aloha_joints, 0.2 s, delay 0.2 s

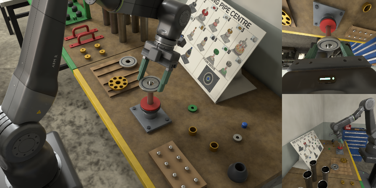R joints -14 39 79 -3 92 -5, 483 29 161, -47 -17 -87, 34 -94 0, 74. Torso joints 480. Base. Camera 114 -599 809, 34 64 -69, 87 -48 -2
[-0.247, 0.680, 1.382, -0.045, 1.602, -0.085, 0.68, 0.480, 0.000, 0.000, 0.000]

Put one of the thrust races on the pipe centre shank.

[-0.247, 0.694, 1.390, -0.044, 1.580, -0.084, 0.52, 0.480, 0.000, 0.000, 0.000]
